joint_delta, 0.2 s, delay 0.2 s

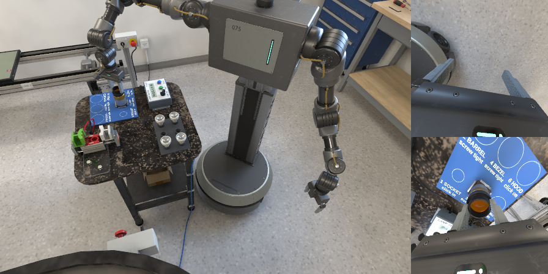R joints 22 96 -58 102 -54 -1 90, 267 -645 870, 0 0 -100, 11 -99 0, 46. L joints -18 14 29 66 -35 -51 -47, 180 490 519, 0 0 -100, 77 64 0, 110. Torso joints 787. Base. Camera 968 245 1730, -57 -29 -77, -47 88 2

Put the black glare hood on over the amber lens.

R500502499499504506498514 L500500500499500501500500 B500500500
